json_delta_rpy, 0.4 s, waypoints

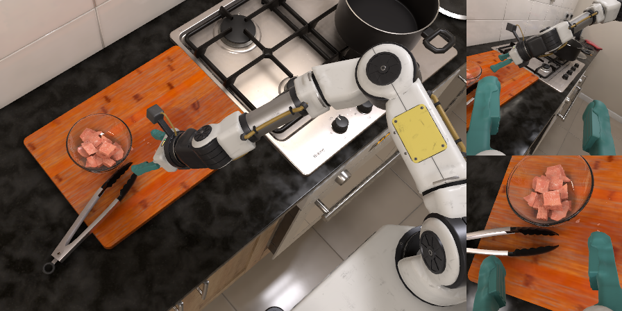R 572 5 160, 63 32 -71, 45 -89 0, 72. L 309 279 349, 46 -89 -7, -88 -46 9, 72. Camera 152 255 1138, 28 -35 -89, -65 -75 9

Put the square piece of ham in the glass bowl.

{"done": true}
